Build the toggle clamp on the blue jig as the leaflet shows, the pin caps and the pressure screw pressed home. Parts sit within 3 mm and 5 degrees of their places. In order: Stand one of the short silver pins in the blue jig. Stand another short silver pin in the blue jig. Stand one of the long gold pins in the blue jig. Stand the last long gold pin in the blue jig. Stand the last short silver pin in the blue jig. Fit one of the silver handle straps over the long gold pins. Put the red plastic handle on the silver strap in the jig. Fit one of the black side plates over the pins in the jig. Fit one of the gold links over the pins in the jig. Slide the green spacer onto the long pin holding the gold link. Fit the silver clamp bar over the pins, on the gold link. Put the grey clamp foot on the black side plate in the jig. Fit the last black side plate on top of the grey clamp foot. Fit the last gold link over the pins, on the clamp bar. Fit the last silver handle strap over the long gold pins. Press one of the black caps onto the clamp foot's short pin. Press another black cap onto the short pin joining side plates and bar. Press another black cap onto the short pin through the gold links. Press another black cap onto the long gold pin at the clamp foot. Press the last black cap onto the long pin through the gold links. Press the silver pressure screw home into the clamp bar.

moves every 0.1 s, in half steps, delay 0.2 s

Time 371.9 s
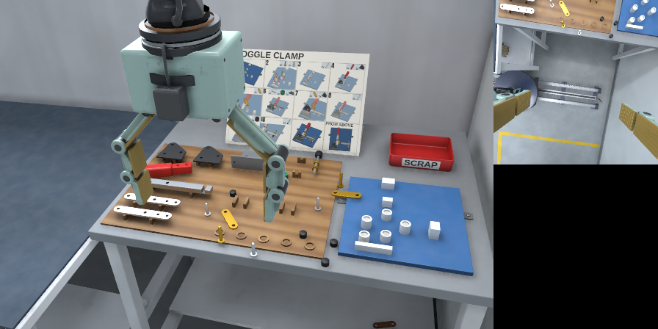C533 R481601373500600500596500473176e382453365

hold
B500497504
B500488514
B500477528
B499466541
B498456553
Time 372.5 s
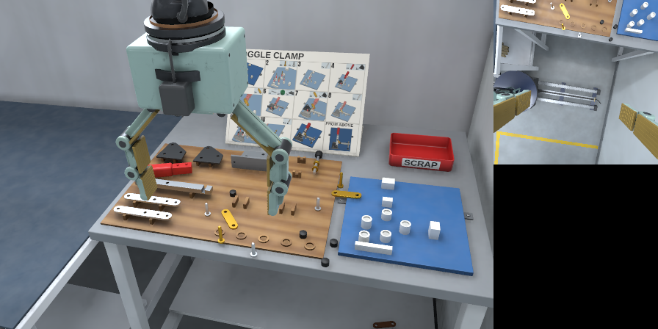C533 R485601379500600500597500477176e386452366

B496448562
B492443568
B489440571
B486440572
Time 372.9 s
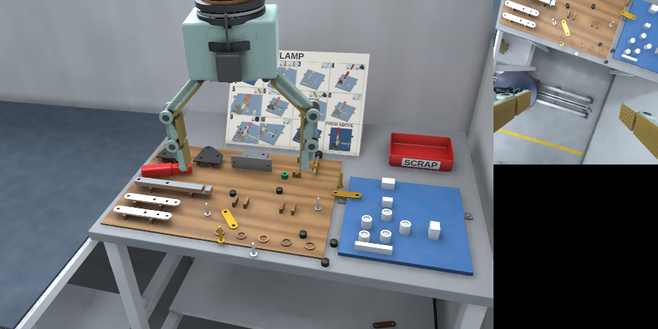C533 R498601404500600499600500496176e403452374

B483443571
B482449565
B482456557
B483465548
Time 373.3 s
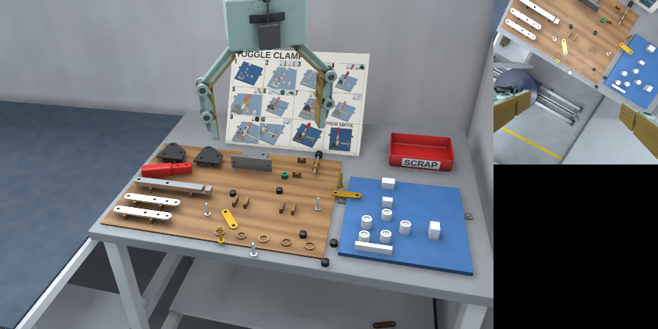C533 R507601431500600499599500517176e421453382

B486474536
B491484523
hold
hold
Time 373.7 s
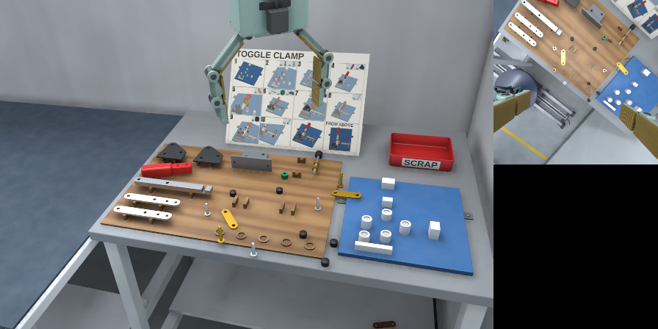C533 R508601444500600499596500528176e428453385

hold
hold
hold
hold
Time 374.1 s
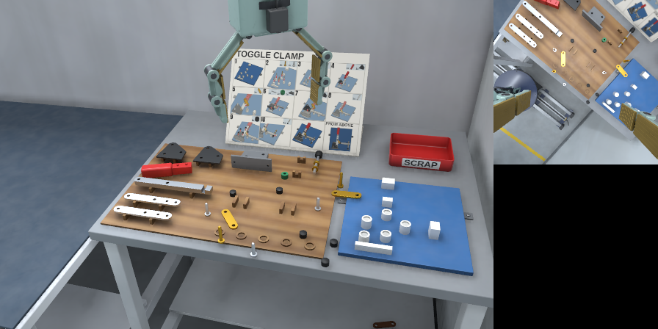C533 R507601444500600500596500528176e428453384

R496514497500500500460
R494532496500500500460
R490554494500502500460
R486572489500504500460
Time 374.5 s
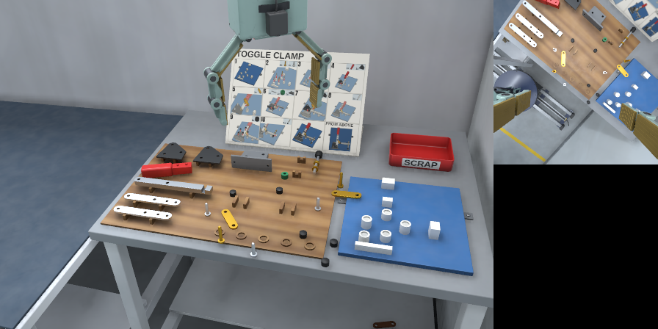C533 R507604444500600500596500528172e429453385

R483590488500506500460
R482600487500508500460
R479600486502510499460
R479600484502510499460
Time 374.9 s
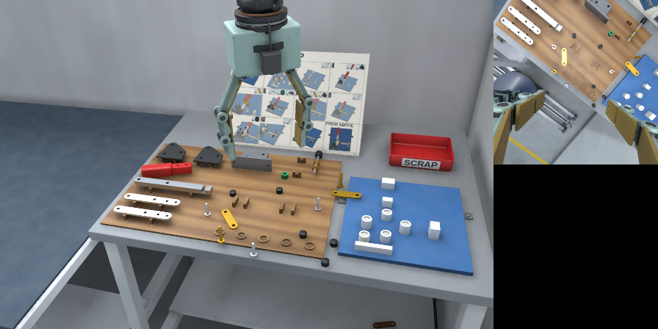C533 R503623441499600499597501524117e435458390

R479600486501508497460
R482600487501508497460
R479592486500508500460
R482584487500506500464
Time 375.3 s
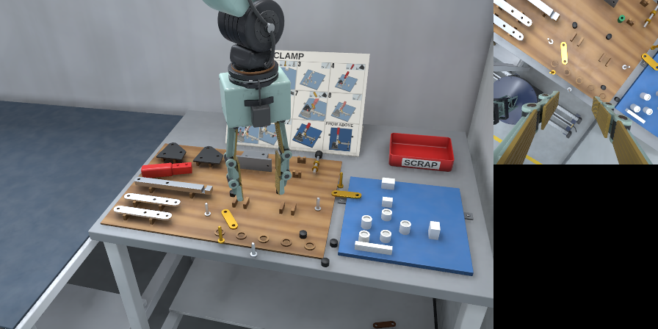C533 R499646438500600500599500517059e445465397

R486574489502506499500
R489564492502504499500
R493550495500504500500
R495538498
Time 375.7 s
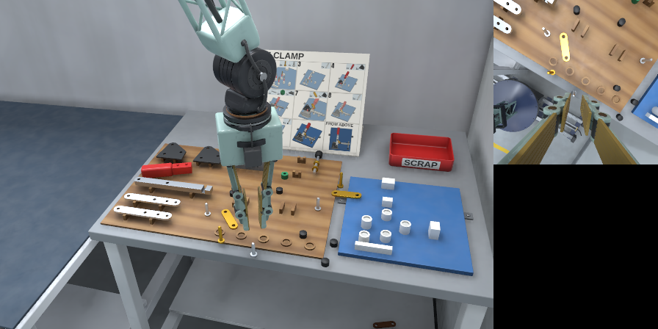C533 R495663436500600500599500513024e453474404

R496528497
R499518498
hold
hold
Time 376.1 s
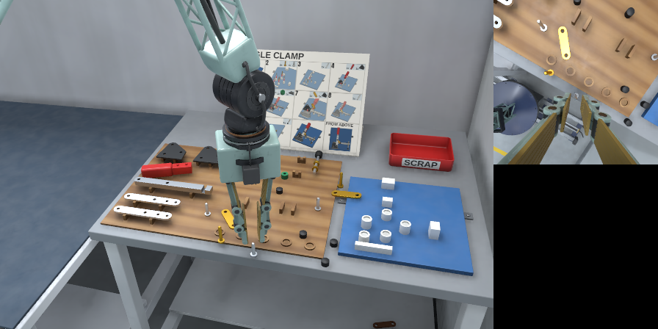C533 R495670435499600500599501511024e457478406

hold
R500512500
R501522502
R501530502501500497500
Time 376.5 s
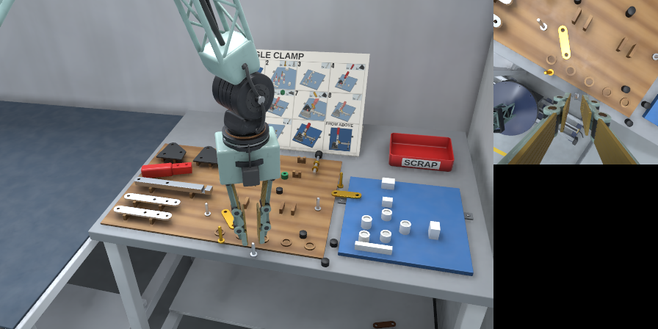C533 R495671435500600500599500511024e457478407

R500528500
R500522500
R500516500
hold
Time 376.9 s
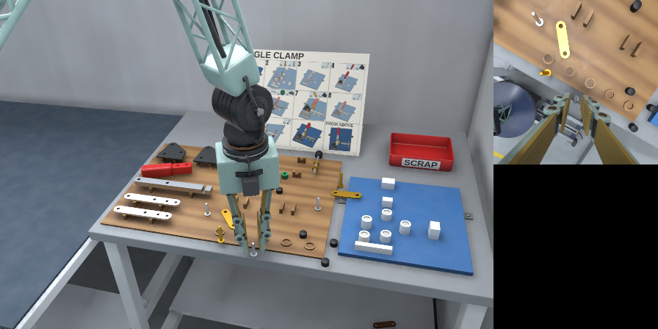C533 R495677435501600500599499511024e460482410

hold
hold
R500500500500500500476
hold
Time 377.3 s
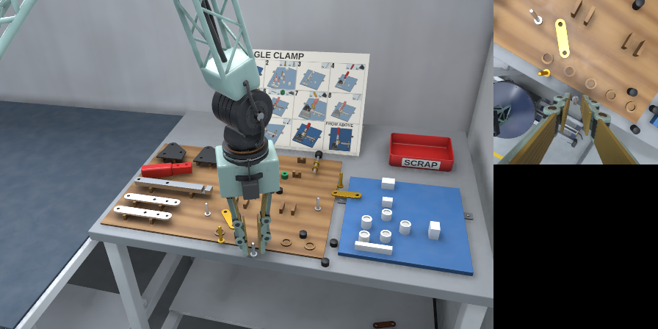C533 R495678435501600500599499511024e461483410

hold
hold
hold
hold
R500492500
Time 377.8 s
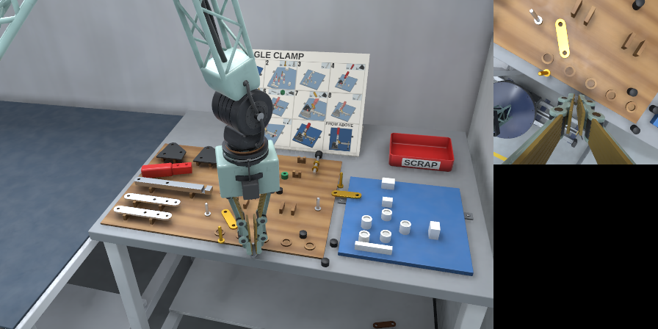C533 R495678435501600500599499511006e461483410

R500478500
R507468501
R521466501499502503500
R539472503499512503500
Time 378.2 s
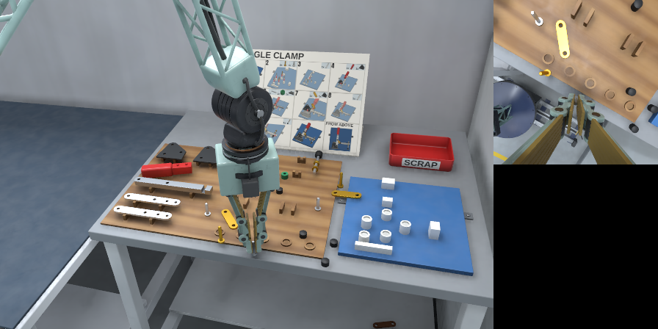C533 R495675435501600500599499511006e459480408

R558476504500524500500
R568484506500532500500
R570488505500536500500
R570492505501536497500
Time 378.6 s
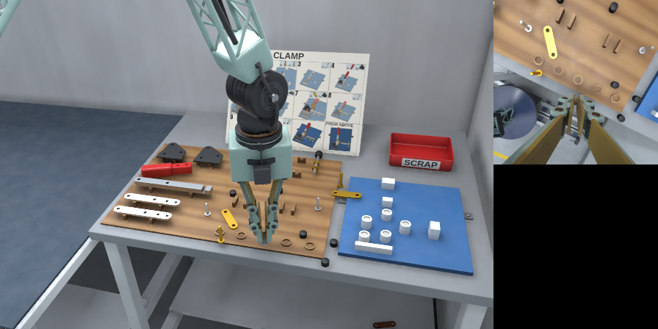C533 R505669436500600500600500499006e461480404

R569492504500536496500
R570494505500538496500
R570494505501538497500
R570494505501536497500
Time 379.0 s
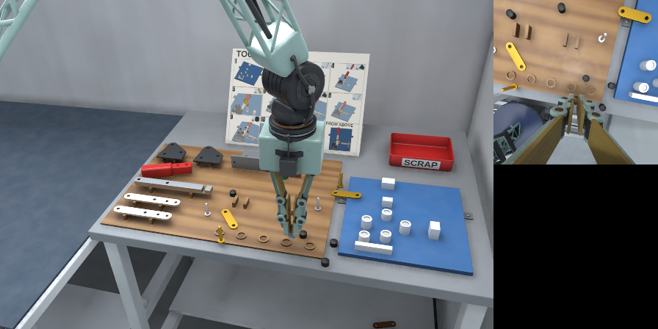C533 R521667437499600500595501470006e467484402

R570496505499536498500
R570496505501536497500
R570496505501536497500
R567498504501536497500
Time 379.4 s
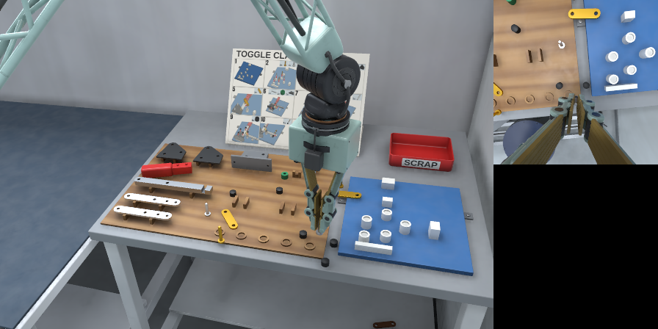C533 R536665438499600500583501444006e474489401

R568500506500534496500
R561504505500528496500
R549508504501518497500
R535510503501510497500
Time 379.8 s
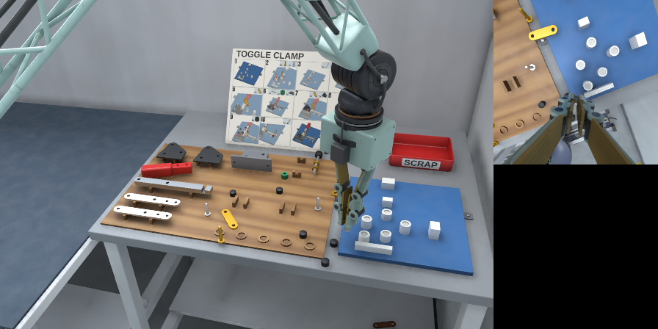C533 R551665439499600500565500424006e481496400

R519510502
R507508501
hold
hold
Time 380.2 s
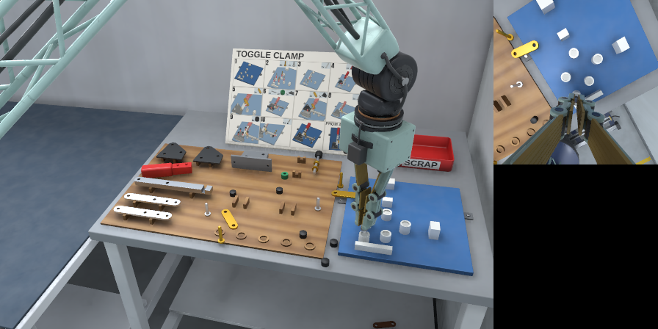C533 R558667439499600500559500420006e484499400

hold
hold
hold
R500502500
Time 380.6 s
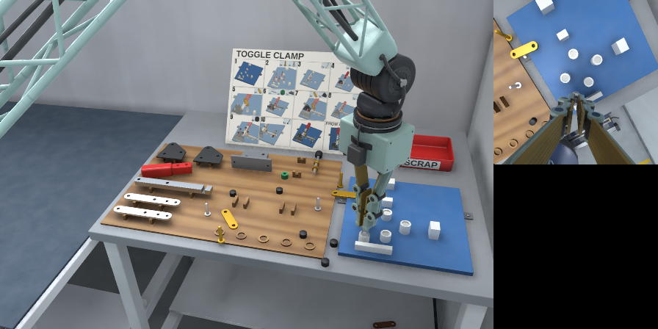C533 R558667439500600500560500420006e484499400

R500504500
R500506500
R499508498
R499510498
R500510500
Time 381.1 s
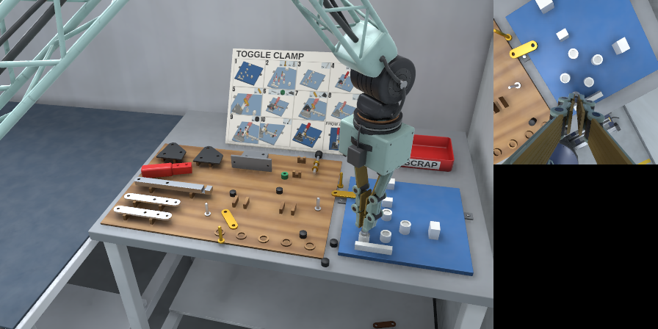C533 R558668439500600500560500420006e484500401

hold
R500502500
hold
hold
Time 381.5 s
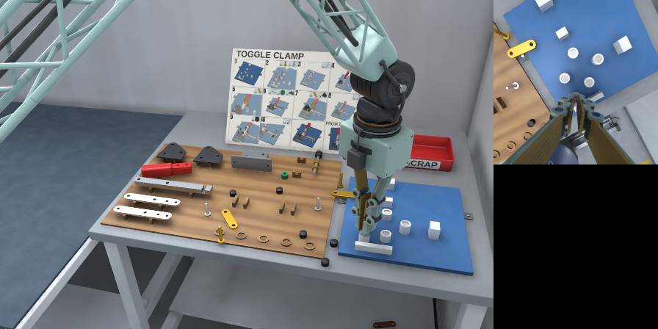C533 R558670439500600500560500420006e485501401

R500500500500500500510
hold
hold
hold
R500494500
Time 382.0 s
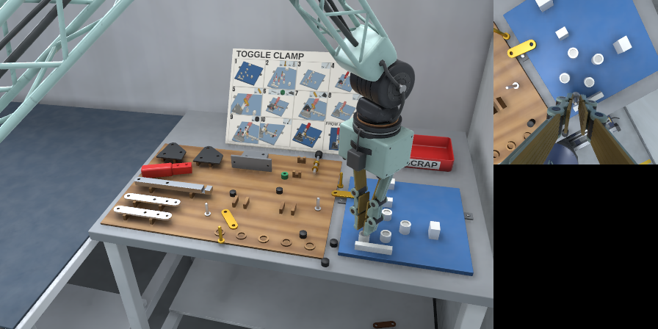C533 R558670439500600500560500420016e485501401

R500480500
R499466503
R496460506
R488466517500500500507
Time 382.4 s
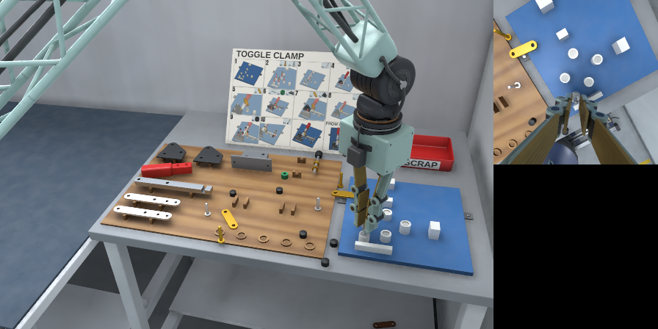C533 R558666440500600500560500420016e483498400

R475478535
R461492555
R451502572
R446510576
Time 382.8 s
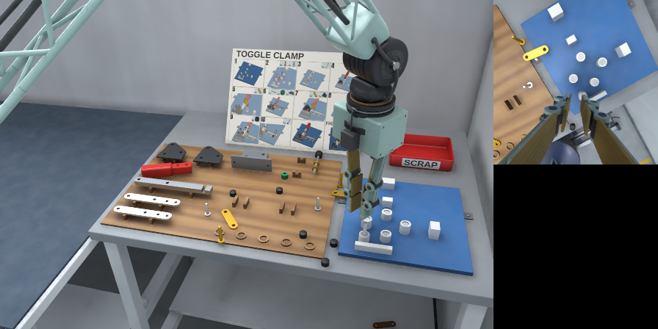C533 R553661447501600500560500420023e478495404

R449514572
R454516565
R461516555
R469518545
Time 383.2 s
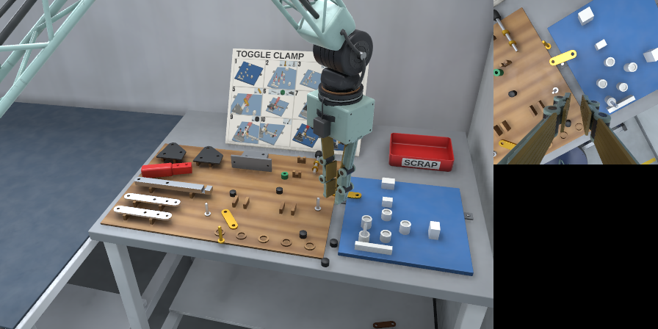C533 R542663463501600499560499420023e472496414

R477518534
R486518521
R492514511
R497508504
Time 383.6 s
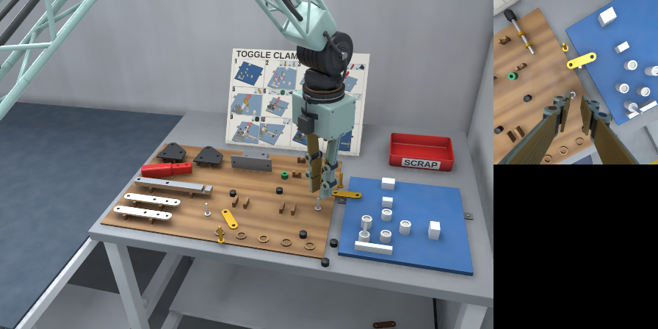C533 R536667471501600499560499420023e471499420

R498504501
R500502500
hold
hold
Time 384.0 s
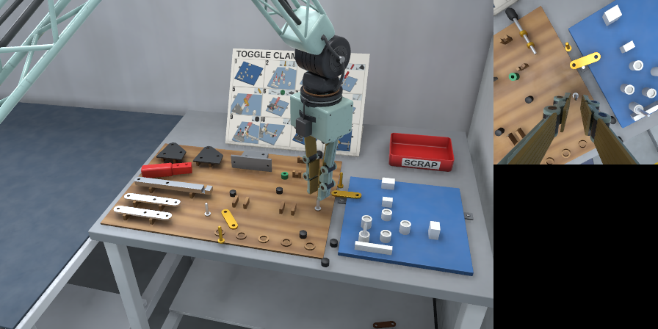C533 R536668472500600500560500420023e471499420

R500510500
R500522500
R500532500
R500532500
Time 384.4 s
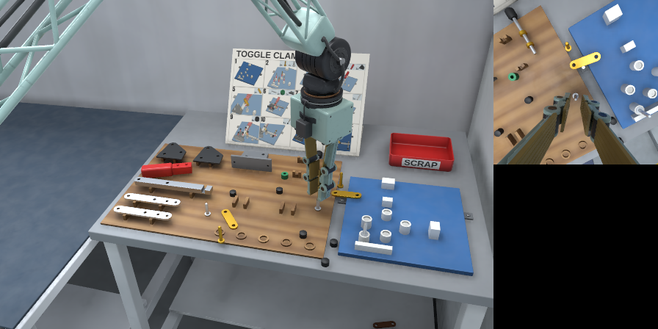C533 R536671472500600500560500420023e472501421

R500524500
R500514500
hold
hold
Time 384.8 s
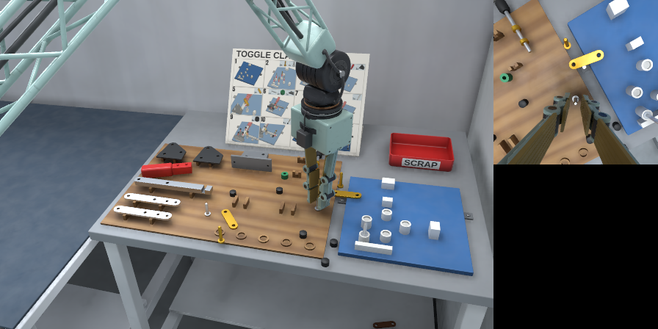C533 R536676471500600500560500420023e474504422

hold
R500500500500500500476
hold
hold
hold
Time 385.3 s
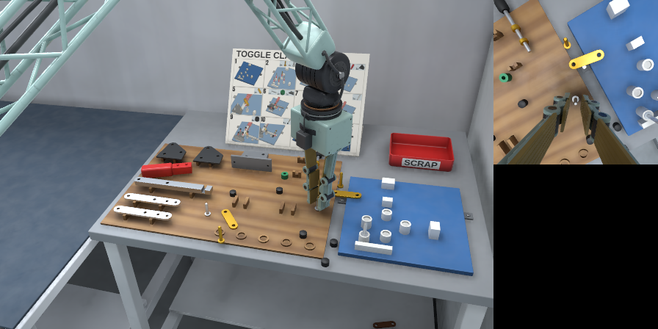C533 R536676471500600500560500420016e474504422

hold
hold
R500494500
R500482500
R508470494
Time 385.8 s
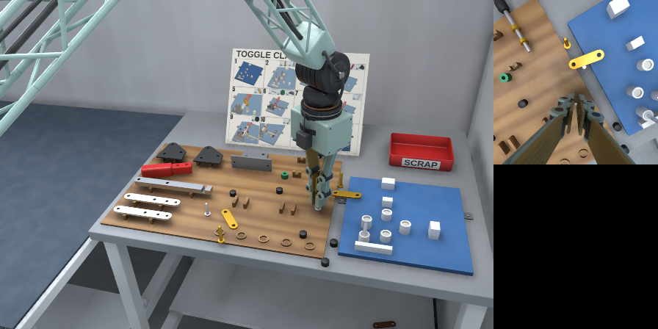C533 R536676471500600500560500420006e473504422

R521464485
R540466473
R555472462
R564480454
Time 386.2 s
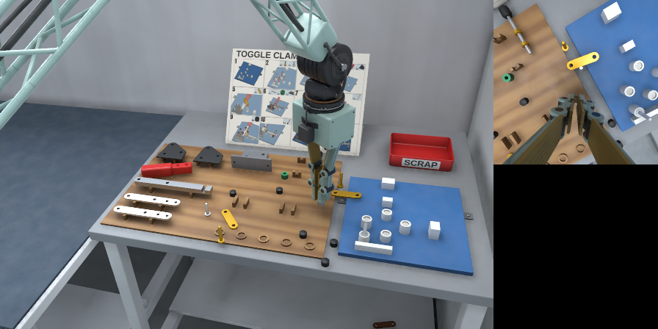C533 R539670469501600500560500420006e474500418

R564486454
R559490457
R551494463
R541500470
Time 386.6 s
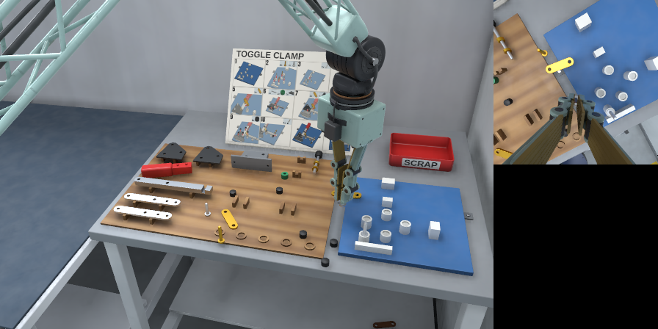C533 R553665459499600501560501420006e480502410

R533506477
R523510484
R512512492
R504510498
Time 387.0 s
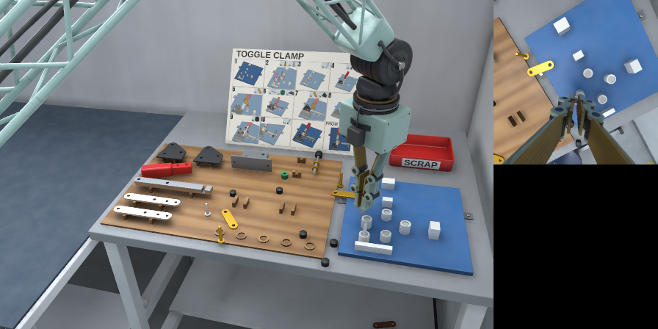C533 R561666453500600500560501420006e485505407

hold
hold
hold
R500502500
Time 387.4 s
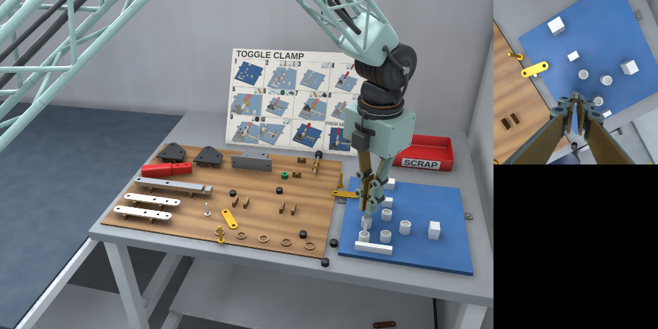C533 R562667452500600500560500420006e485505407

R500506500
R500508500
R500508500
R500508500
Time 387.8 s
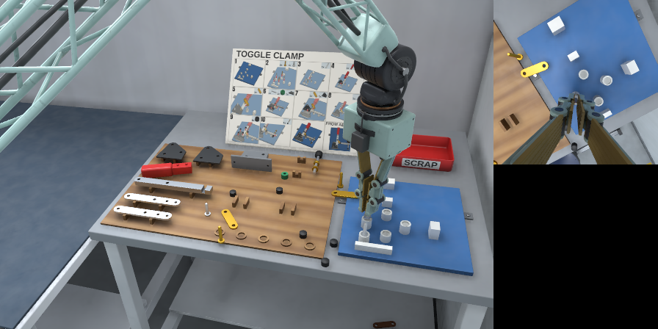C533 R562668452500600500560500420006e485506408

R500508500
hold
R500502500
hold
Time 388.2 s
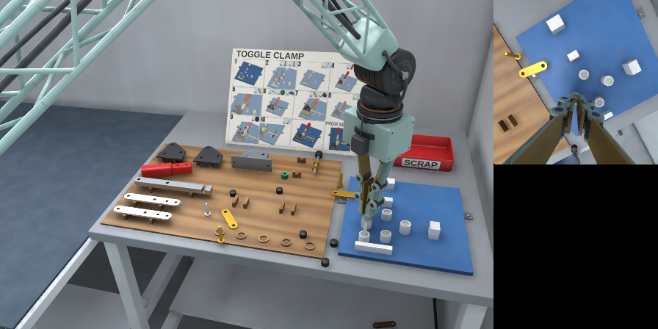C533 R562670452500600500560500420006e486507408

hold
R500500500500500500510
hold
hold
hold
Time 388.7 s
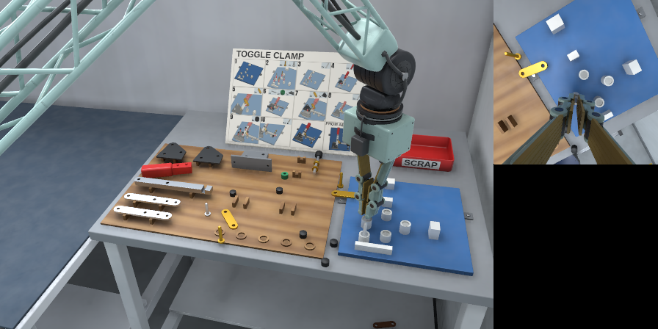C533 R562670452500600500560500420011e486507408

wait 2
R500492500
R500480500
R498470501
R499466503
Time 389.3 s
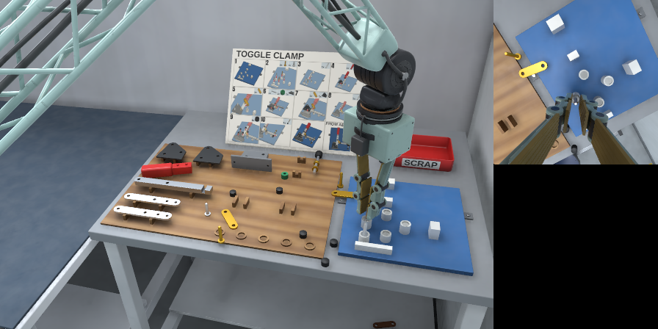C533 R562669452500600500560500420016e485506407

R496468515500500500507
R495474534
R490486556
R487496576
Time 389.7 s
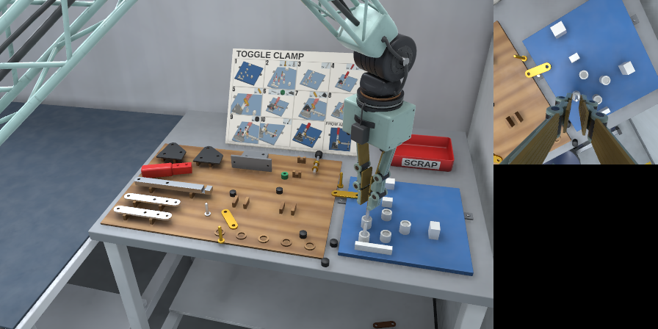C533 R562661455501600501560500420016e482502408

R483502587
R484508593
R484512589
R487512580
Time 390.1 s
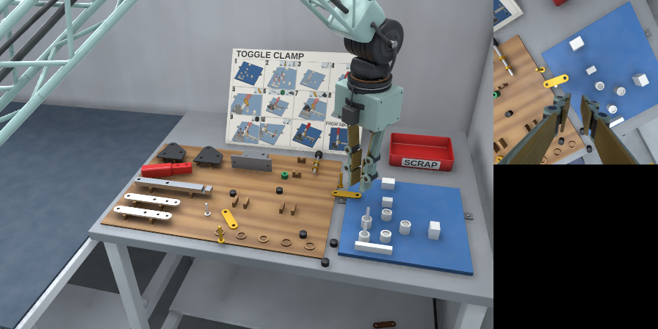C533 R559660472500600500560499420023e480508419

R486512570
R490514561
R492516547
R496516536
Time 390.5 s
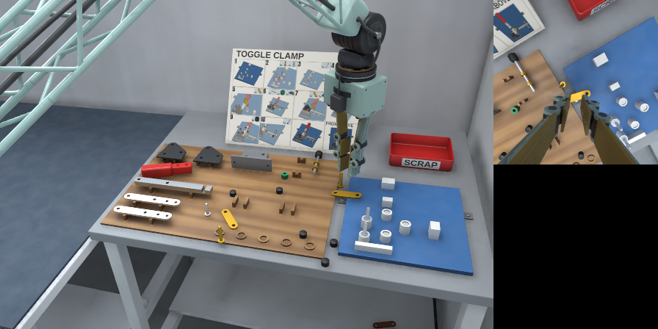C533 R556663489500600499560499420023e478516429

R496514524
R497514513
R498510505
hold
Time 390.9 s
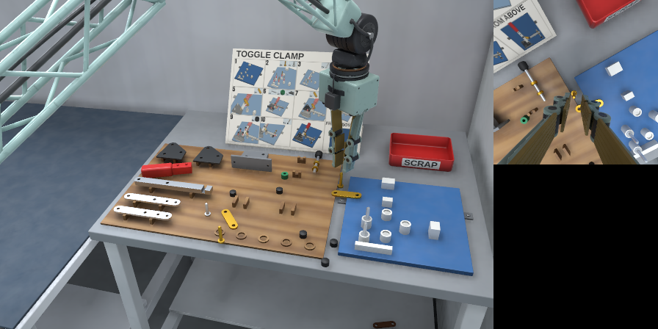C533 R555667496500600499560499420023e478520432

hold
R501498497
hold
R500500500
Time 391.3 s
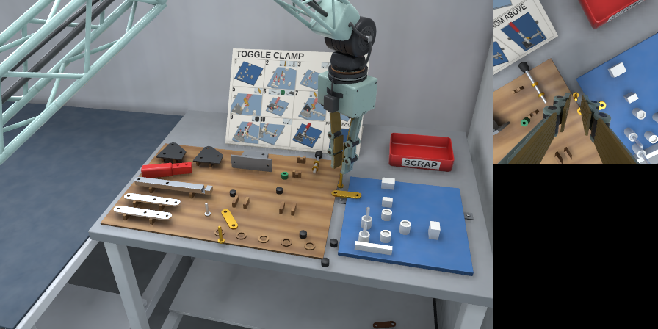C533 R555667497501600500560500420023e478519432

R500502500
R500512500
R500524500
R500532500
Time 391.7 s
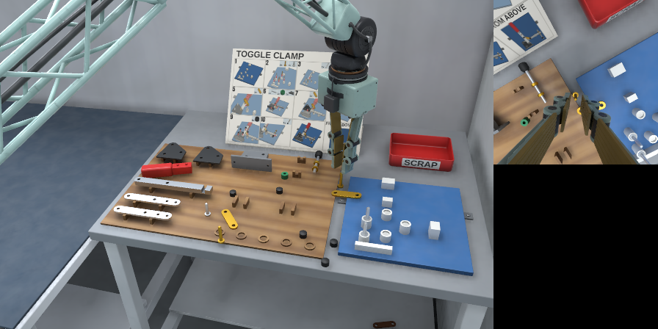C533 R555668496501600500560500420023e478520432

R500532500
R500526500500500500500
R500518500
hold
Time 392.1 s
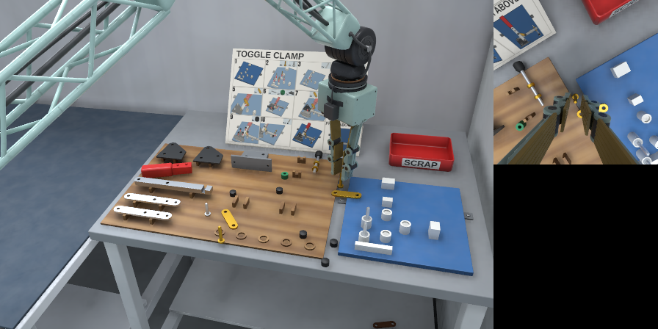C533 R555674496500600500560500420023e480524433

hold
R500500500500500500476
hold
hold
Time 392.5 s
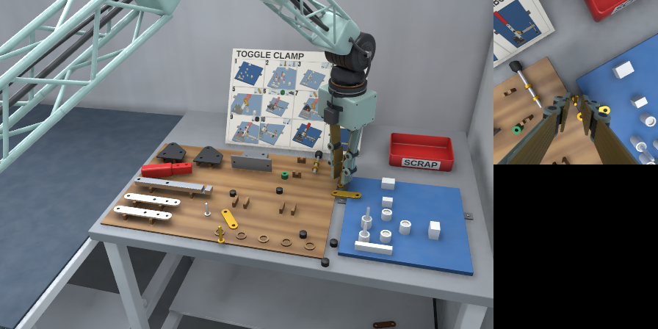C533 R555676496500600500560500420023e480524434

hold
hold
hold
R500496500
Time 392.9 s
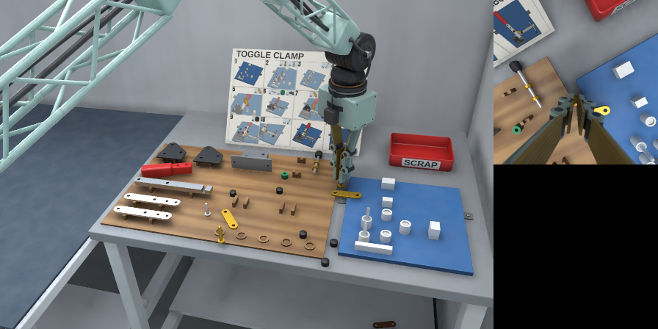C533 R555676496500600500560500420006e480524434

R500484500
R499470498
R501456493
R504450487
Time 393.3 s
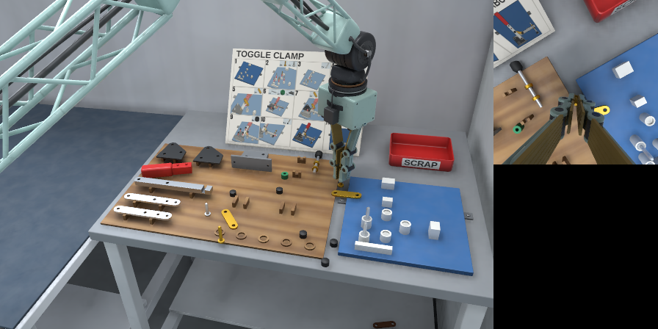C533 R555674496500600500560500420006e479522433

R508450476
R511454463
R516464447
R519468435
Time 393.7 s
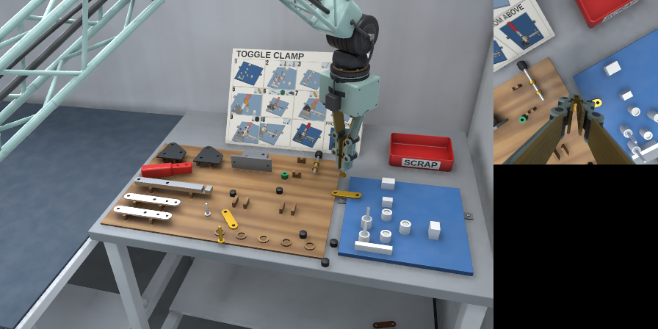C533 R556663492501600500560500420006e478514428

R523476421
R525480411
R529486405
R530488403
